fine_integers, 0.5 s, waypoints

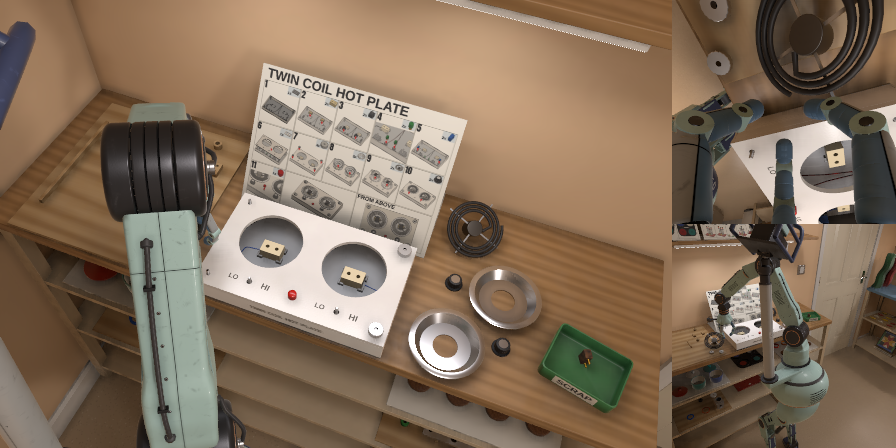R 374 231 92, 1 -1 -100, 69 -72 1, 43, tips 0 -30 146, 26 14 147, -26 15 147. Base. Camera -177 -218 1030, 57 17 -80, 35 -94 5
37395,23057,9157,29051,11655,72,4342,0,-2984,14630,2582,1431,14674,-2567,1507,14676,0,0,0

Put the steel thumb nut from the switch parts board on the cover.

34225,32789,5773,24776,19353,112,4276,0,-2991,14628,2570,1429,14679,-2568,1570,14702,-1,6,0
